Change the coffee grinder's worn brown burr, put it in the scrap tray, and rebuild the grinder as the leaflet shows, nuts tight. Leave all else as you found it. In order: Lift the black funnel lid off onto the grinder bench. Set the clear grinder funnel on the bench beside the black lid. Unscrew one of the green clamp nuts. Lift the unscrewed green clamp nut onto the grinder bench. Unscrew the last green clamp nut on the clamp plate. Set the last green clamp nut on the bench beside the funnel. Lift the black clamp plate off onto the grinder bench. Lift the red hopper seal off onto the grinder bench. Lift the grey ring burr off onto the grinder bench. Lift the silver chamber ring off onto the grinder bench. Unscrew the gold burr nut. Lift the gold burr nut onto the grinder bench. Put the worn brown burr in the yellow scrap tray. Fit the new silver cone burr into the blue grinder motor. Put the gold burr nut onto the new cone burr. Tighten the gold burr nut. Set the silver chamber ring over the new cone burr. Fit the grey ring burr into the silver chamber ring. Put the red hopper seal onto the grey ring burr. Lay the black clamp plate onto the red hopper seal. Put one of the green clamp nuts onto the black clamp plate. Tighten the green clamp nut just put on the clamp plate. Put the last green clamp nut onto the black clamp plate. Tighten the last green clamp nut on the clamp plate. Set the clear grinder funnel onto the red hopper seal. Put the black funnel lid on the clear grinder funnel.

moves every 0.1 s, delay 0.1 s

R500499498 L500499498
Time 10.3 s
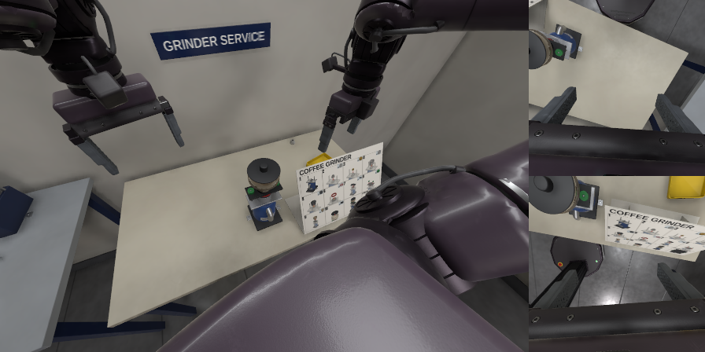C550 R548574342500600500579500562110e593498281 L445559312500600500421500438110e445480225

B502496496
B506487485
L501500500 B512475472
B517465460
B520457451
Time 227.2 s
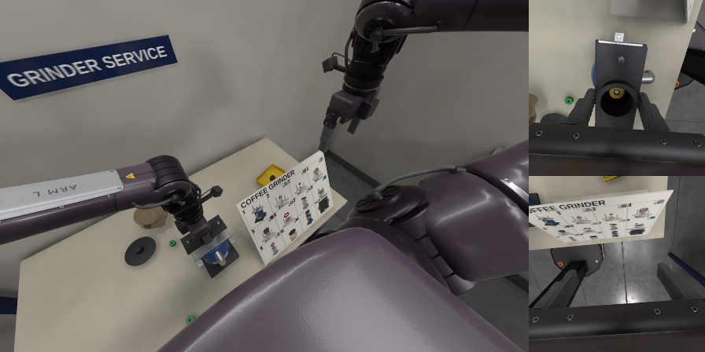C550 R548574341500600500579500562110e594498281 L452639304500600499563499422057e407535256

hold
hold
L499492499500498500500
L498480500500494500500
L489473501501486500464
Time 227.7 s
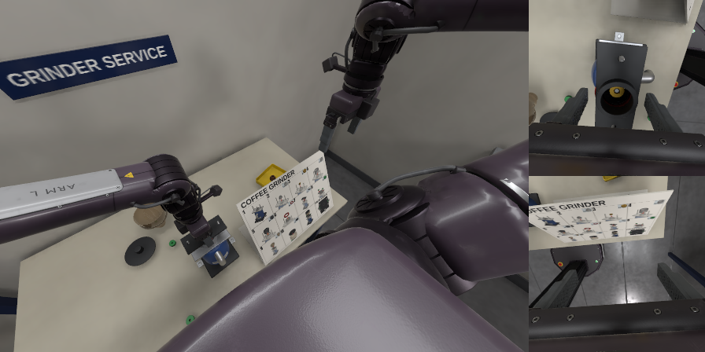C550 R548574341500600500579500562110e594498281 L452637304500600499565499424078e407535256

L473473503501475500500
L458482505500466500500
L447495507500461500500
L445510507500460500500
L447523507500459500500e489518493
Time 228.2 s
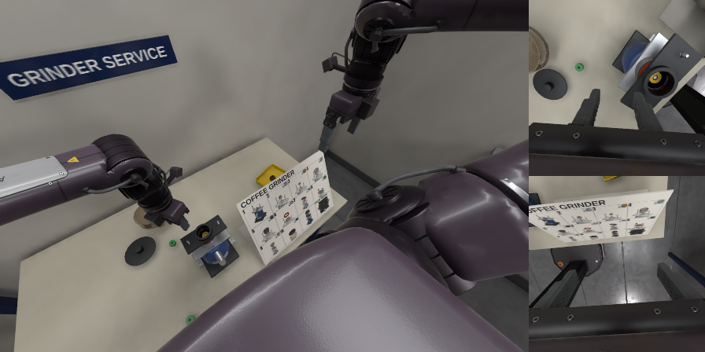C550 R548574341500600500579500562110e594498281 L432629308500600500596500471042e399533248

L453534506500459501500
L460541507500459501500
L468547506500459501500
L475552504500459501500
L482554502501460501500
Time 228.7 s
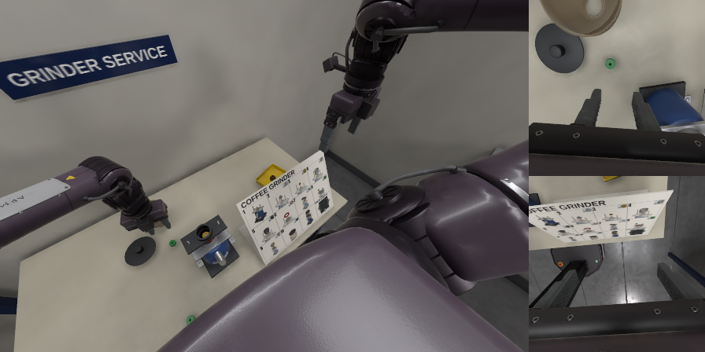C550 R548574341500600500579500562110e594498281 L409651312500600499588501548042e395547246

L488553501501461501500
L494546501501466500500
L498536499501474500500
L500525498501482501500
L502515498501489501500
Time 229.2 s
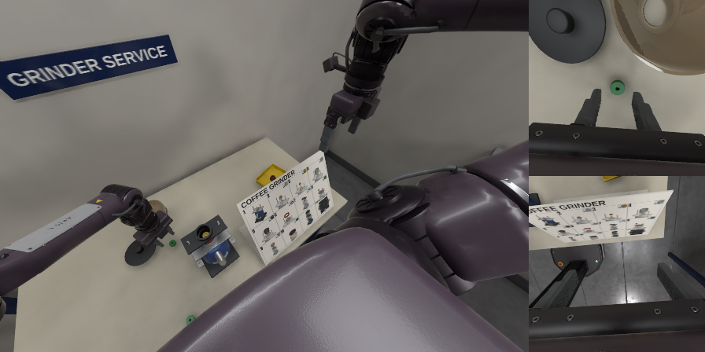C550 R549574341500600500579500562110e595498281 L405675312500600499543501590042e400567249

L501507498501495500500
L501502498500498500500
L500500498
hold
hold
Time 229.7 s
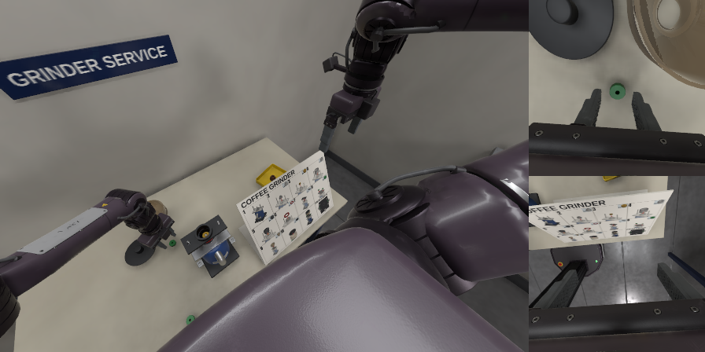C550 R548574341500600500579500562110e594498281 L405678312500600499536501593042e401571249

hold
hold
L501499499
hold
L501499499
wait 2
L501507498
L503514497
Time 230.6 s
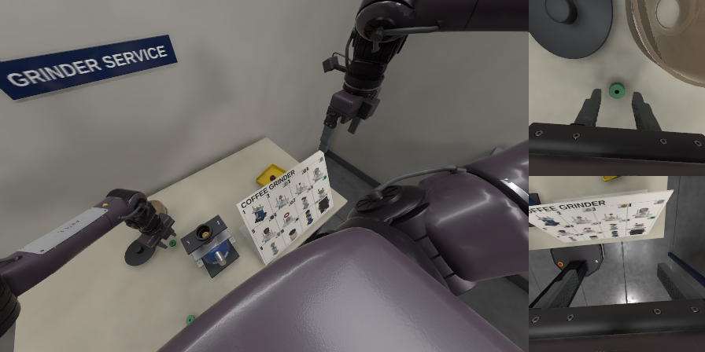C550 R548574341500600500579500562110e594498281 L405678312500600499536501593042e401571249

L503517497
L501515498501500500460
L500508498501500500460
L500502499500500500460
L500499499500500500462
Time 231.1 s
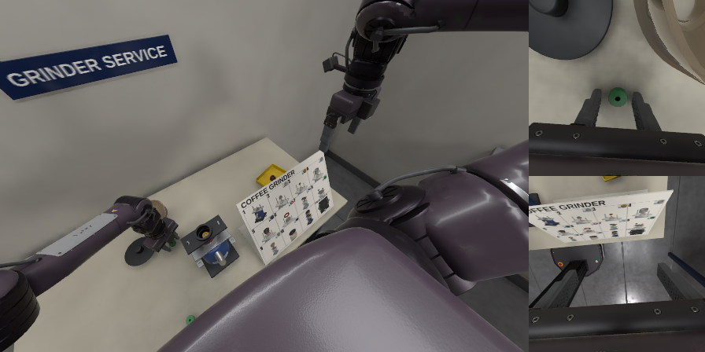C550 R548574341500600500579500562110e594498281 L406686312500600500536501593038e404575250

hold
hold
L500498499
L500491499
L500483499
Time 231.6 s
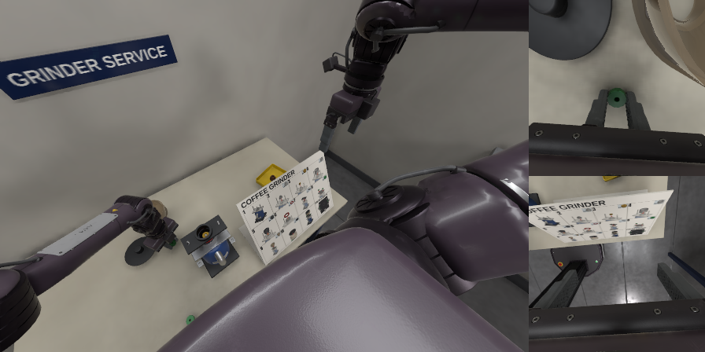C550 R548574341500600500579500562110e594498281 L406685312500600499536501593024e404575250

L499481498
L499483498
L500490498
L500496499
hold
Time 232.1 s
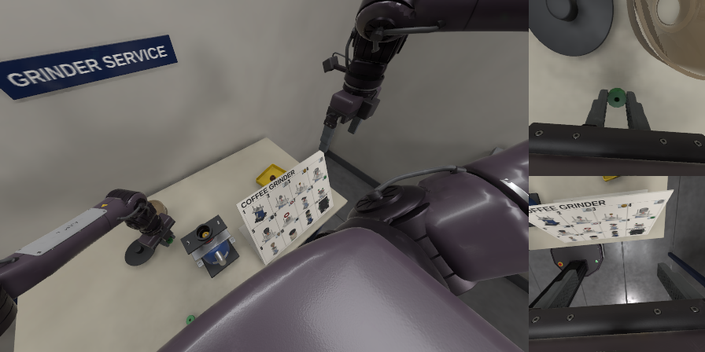C550 R548574341500600500579500562110e594498281 L406678312500600499536501593024e401571249

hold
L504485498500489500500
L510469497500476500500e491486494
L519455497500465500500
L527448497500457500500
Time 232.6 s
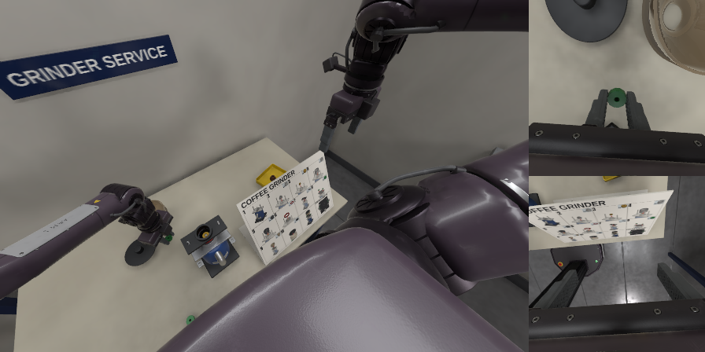C550 R548574341500600500579500562110e595498281 L409669312500600500512500599024e398568247

L532448498500455500500
L535450500500455500500e502482507
L537453500499455500500e507466515
L540454500499455500500e511458517
L543457500499454499500e517455518
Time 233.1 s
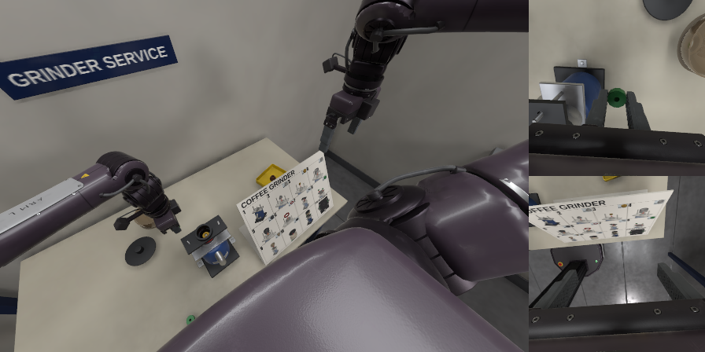C550 R548574341500600500579500562110e595498281 L427642312499600500434499575024e396557247

L546460500500454499500e521455518
L551465500500454500500e528456519
L555471500500454500500e535459520
L549487499500458500500e532478518
L538504499500465499500e523502516
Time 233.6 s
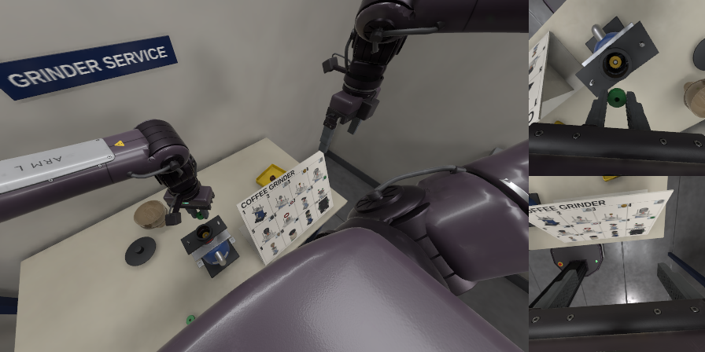C550 R548574341500600500579500562110e594499281 L454624313499600500400499499024e409533257

L523513499500476499500
L507516498500488499500
L500515498500495499500
L499510498501498500500
L500505498
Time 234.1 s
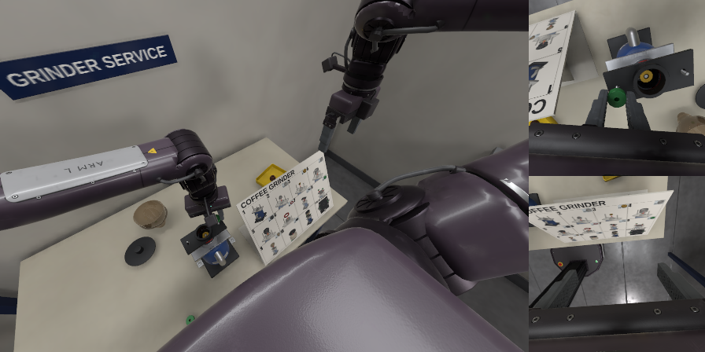C550 R548574341500600500579500562110e594498281 L462631313500600499405500468024e415537262

hold
hold
hold
hold
hold
L499501498
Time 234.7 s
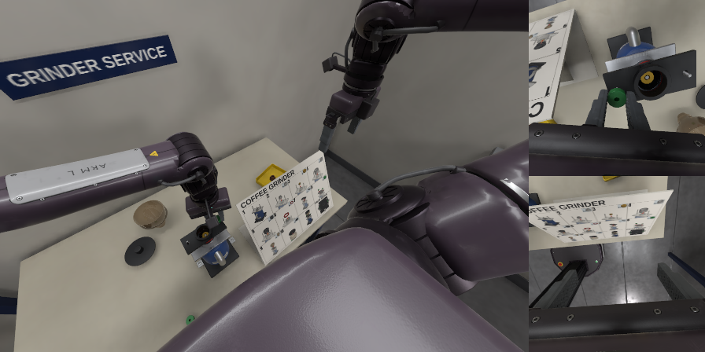C550 R548574341500600500579500562110e594498281 L462632313500600500405500468024e415537262

L499503498
L500505499
L500506499
L501508498
L501509498
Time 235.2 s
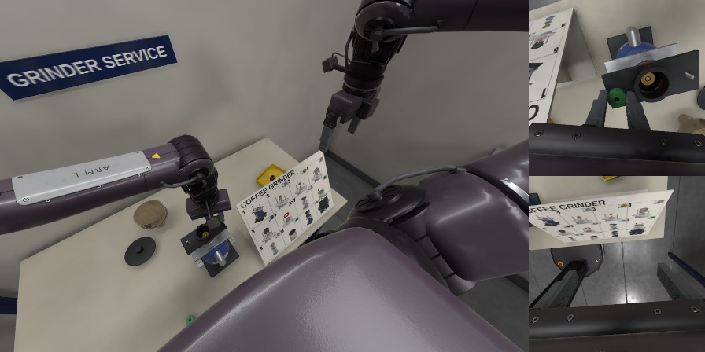C550 R548574341500600500579500562110e594498281 L462634313500600499405500468024e415539262

L500506499
hold
hold
hold
L501502498499525500500
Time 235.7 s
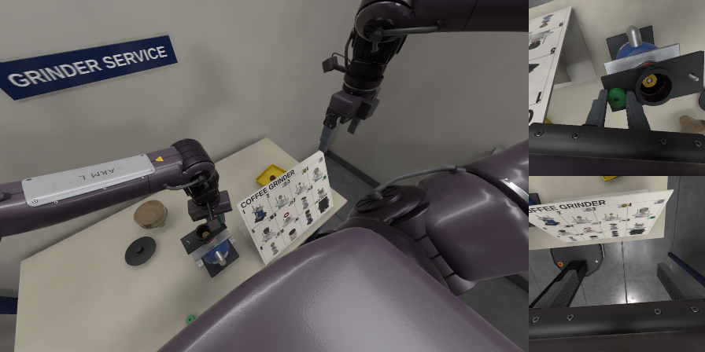C550 R548574342500600500579500562110e594498281 L462636313499600500405499468024e415540263

L501502498499549499500e508487502
L501502498500557499500
L500502498500558500500
L500503498500559500500e512483502
L500503499500559499500
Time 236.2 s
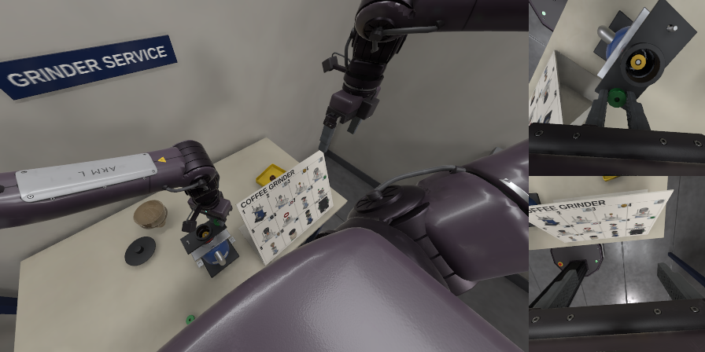C550 R548574342500600500579500562110e594498281 L462636313499600500411500545024e418534263

L500503499500559500500
L500503499500558500500e515484501
L500503499500558500500e511489501
L500502499500559500500e507496502
L500502500500559500500e504500502
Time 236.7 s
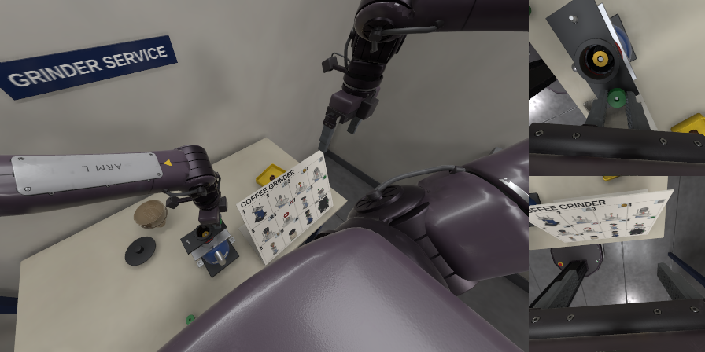C550 R548574342500600500579500562110e594498282 L462636313499600500499500600024e424524264

L499502500500558500500e502503502
L500502500500559500500e502503502
L500502500500559500500e501504502
L500502500500558500500e502501501
L500502500499558500500e503500501
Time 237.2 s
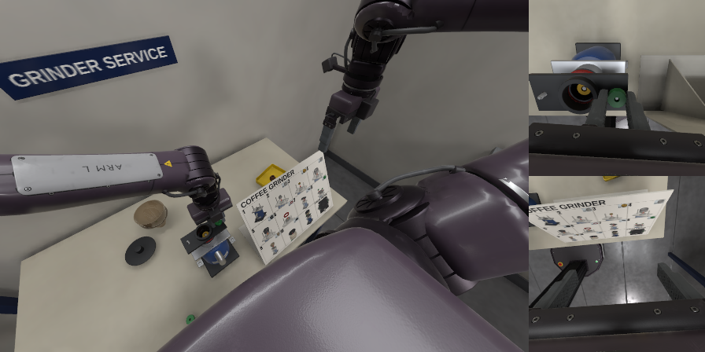C550 R548574342500600500579500562110e594498282 L462636313500600500589500546024e424524264

L500502500499559500500e503501502
L500502500500559499500e500503502
L500502500500559499500e499503501
L501502500500558499500e501502501
L501502500500558499500e501502501
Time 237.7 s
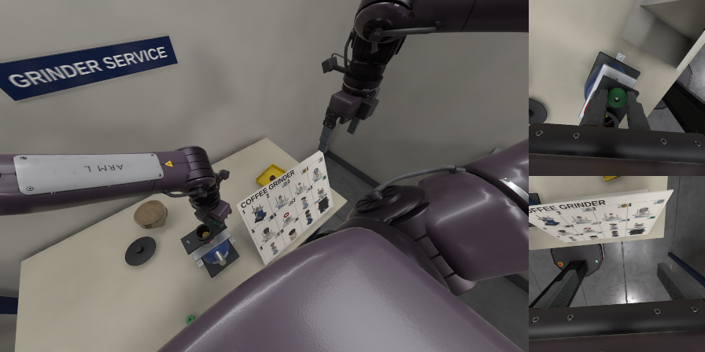C550 R548574342500600500579500562110e594499282 L462636313499600500582500442024e425524264

L501502500500559499500e499504501
L501502500500559499500e500503501
L501502500499554499514e503501502
L501502500499534499508
L501502499500513499500
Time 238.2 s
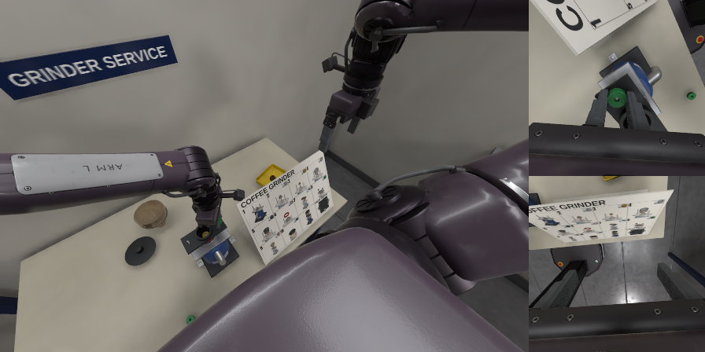C550 R548574342500600500579500562110e594498282 L462636313499600500489500401024e425523264

hold
hold
L500500499
L500498498500496500500
L500497498500475500500
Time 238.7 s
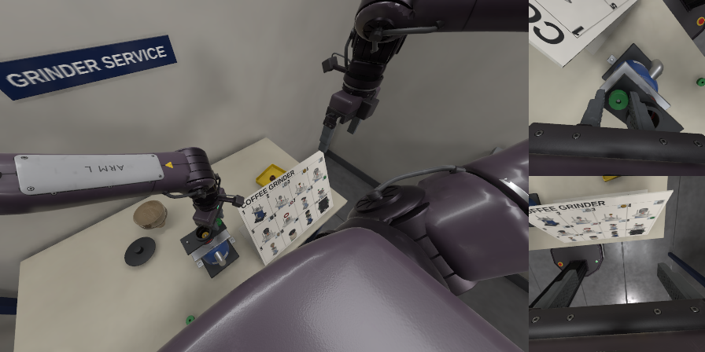C551 R548574341500600500579500562110e594498281 L462637313500600499477499403032e425523263

L500497498500452500500
L500496498500443500500
L499494499500441501500
L499494499500441501500
L500495498500441500500
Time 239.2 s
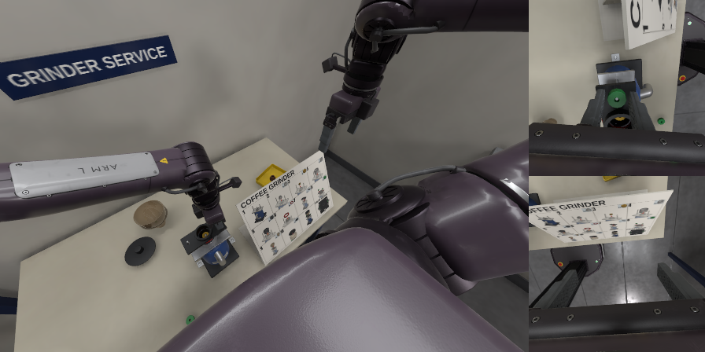C550 R548574341500600500579500562110e594498281 L462635313500600499556499417032e420530263

L500496498501441500500
L500498498500441501500
L499499498500441501500e499507501
L500499499500441501500e502500501
L500499499500441500500e502499501
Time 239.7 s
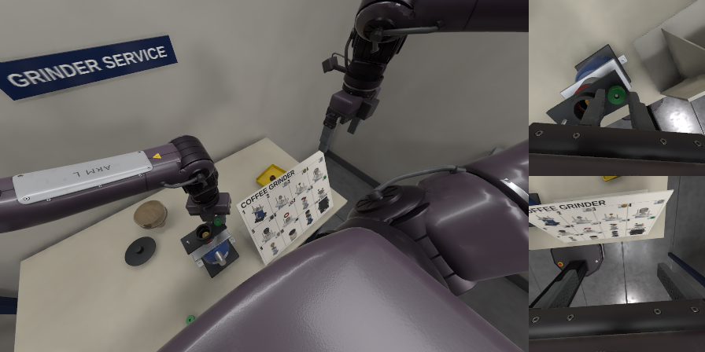C550 R548574341500600500579500562110e594498281 L462634313500600500599500514032e415537262

L501499498500440500500e502499501
L500499498500441501500e501501501
L500499498500441501500e502499501
L499500498501441500500e500500500
L500500498501441500500e500501500
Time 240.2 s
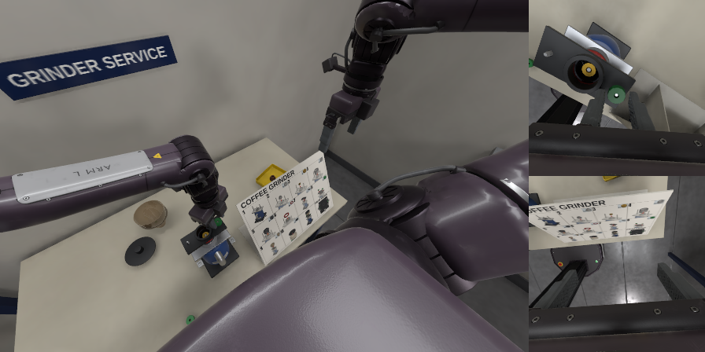C550 R548574341500600500579500562110e594498281 L462633313500600499530501595032e416537263

L500502499500441500500e501502501
L500503499500441500500e503506503
L500504499500441500500e502504502
L500504498500441500500e503501502
L500503498500441500500e502504502
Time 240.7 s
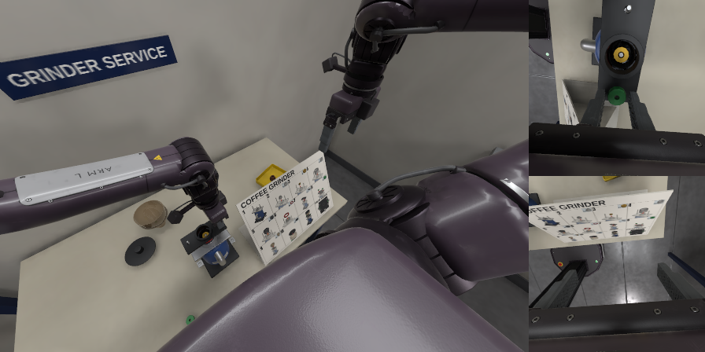C550 R548574341500600500579500562110e594498281 L462635313500600500427500568032e415538263

L500502498500445500468
L500501498500465500500
hold
hold
hold
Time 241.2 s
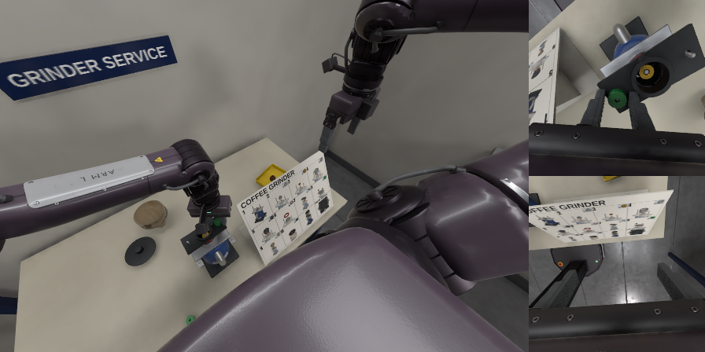C550 R548574341500600500579500562110e594499281 L462636313500600499400500499032e415542263

hold
L500499499500504500500
L500499499500525500500e506491502
L500499499500547500500
L500499499500557500500e508483501
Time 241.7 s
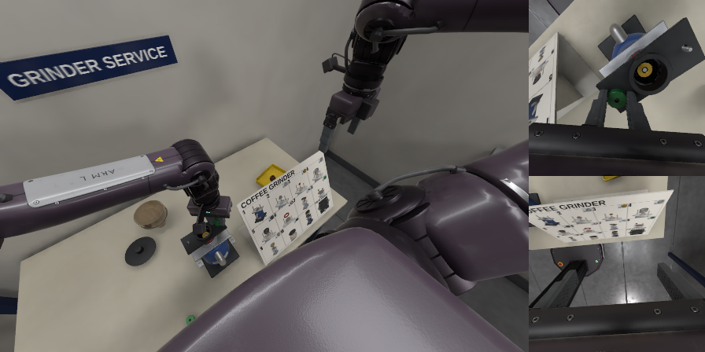C550 R548574341500600500579500562110e594499281 L462636313500600499401500516025e415540263

L500499499500559499500
L500499499500559499500e511481501
L500499499500559499500
L500499499500559499500
L500499499500559500500e514483501
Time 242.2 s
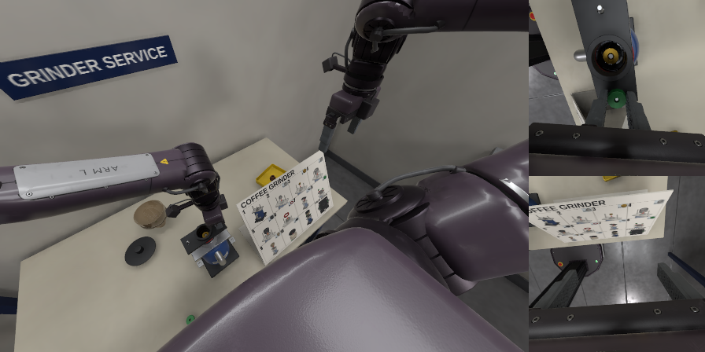C550 R548574341500600500579500562110e594498281 L462636313500600500470500595025e420530263

L500499499500559500500
L500499499500559500500
L500499499500559500500e509492500
L500499499500559500500e504498501
L500499499500559500500e502501501
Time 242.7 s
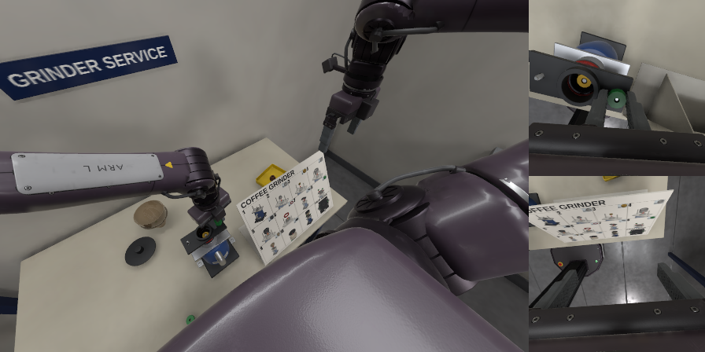C550 R548574341500600500579500562110e594498281 L462636313500600500573500569025e426522263

L500499499500559500500e501502501
L500499499499559500500e501502501
L500499499499559500500e501502502
L500499499500559500500e502500501
L500499499500559499500e501500500
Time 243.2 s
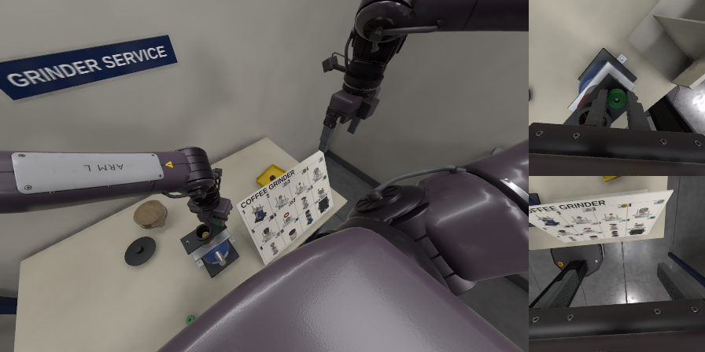C550 R548574341500600500579500562110e594498281 L462636313500600499593500464025e426522263

L500499499500559499500e500501500
L500499499500560499500e499502501
L500499499499560499500e499503501
L500499499499555499515e501501501
L500499499499534499507
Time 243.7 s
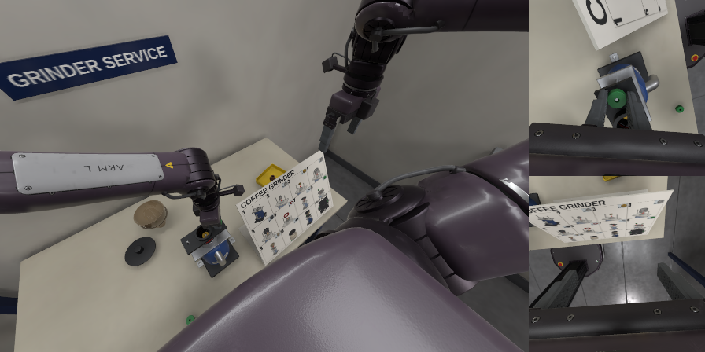C550 R548574341500600500579500562110e594498281 L462636313500600500508500400025e426522263

L500499499500512500500
hold
hold
hold
hold
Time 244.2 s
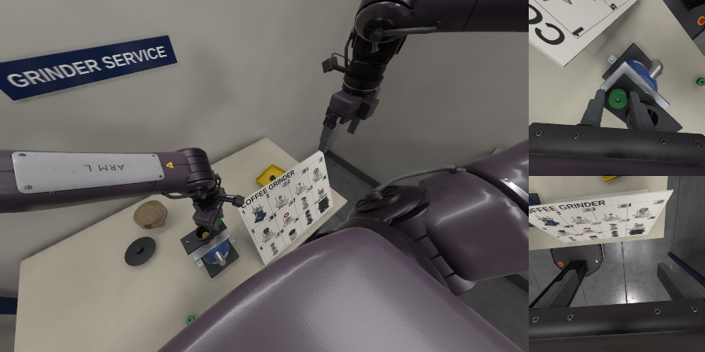C550 R548574341500600500579500562110e594498281 L462636313500600500477500403032e427521263

hold
hold
hold
L500498498500475500500e487518502
L501497498500450500500
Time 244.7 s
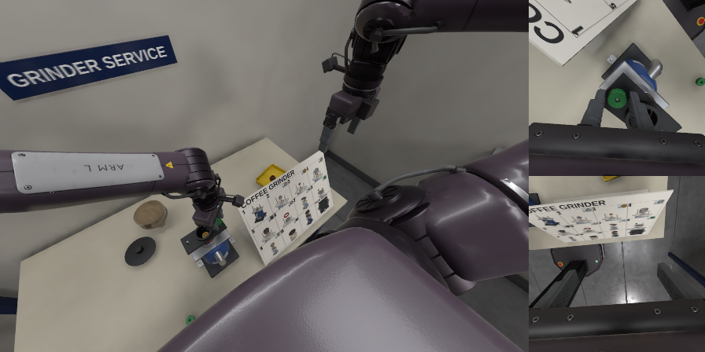C550 R548574341500600500579500562110e594499281 L462636313500600500482500402032e427521263

L499496498500442500500
L499495499500441500500
L500495499500441500500
L501495498500441501500e495513501
L501496498500441501500e497510501
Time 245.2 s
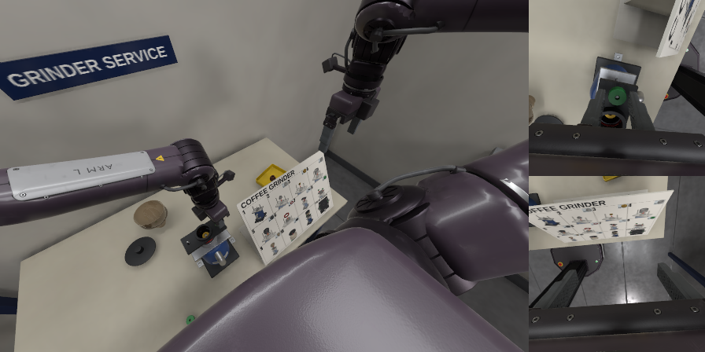C550 R548574341500600500579500562110e594499281 L462634313501600499580499440032e418532263

L500498499501441501500e496513501
L499499498500441500500e496511500
L499499498500441500500e499503500
L500499499500441500500e501502501
L501499499500441501500e503500502
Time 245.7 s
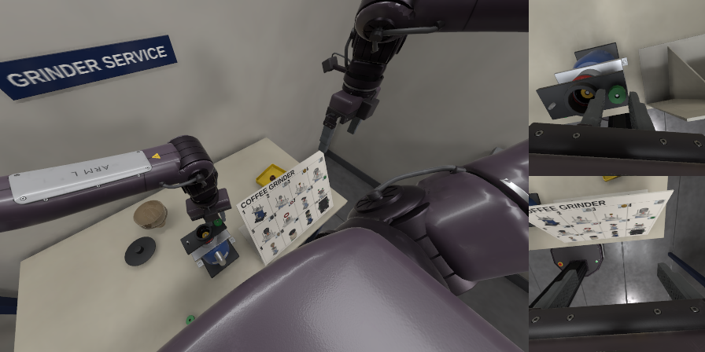C550 R548574341500600500579500562110e594499281 L462633313500600500589500546032e415537262

L500499499500441501500e502499501
L500499499500441501500e502500501
L500500499500441500500e502500501
L500501498501441500500e501502501
L500502498500440500500e501502501
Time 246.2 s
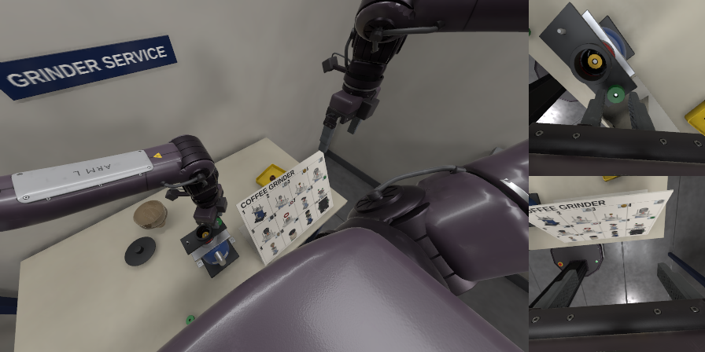C550 R548574341500600500579500562110e594499281 L462633313500600499497501600032e416537262

L500503498500441500500e501502501
L500504498500441501500e502505502
L500505498500441501500e502504502
L500504499500441500500e500505501
L500502498500445500468e501502501
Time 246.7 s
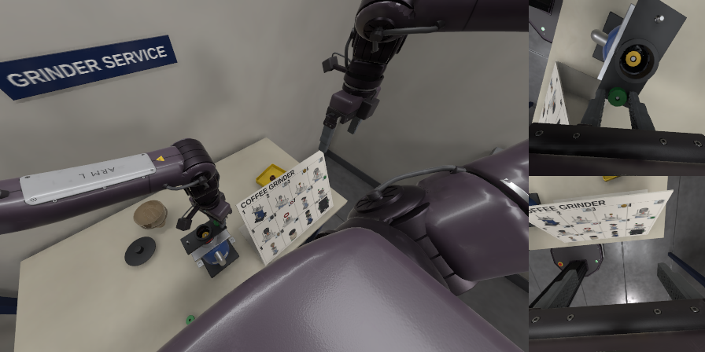C550 R548574341500600500579500562110e594499281 L463636313499600499409500541032e416538263

L499501498500465500500
hold
hold
L501499498500500500500
hold
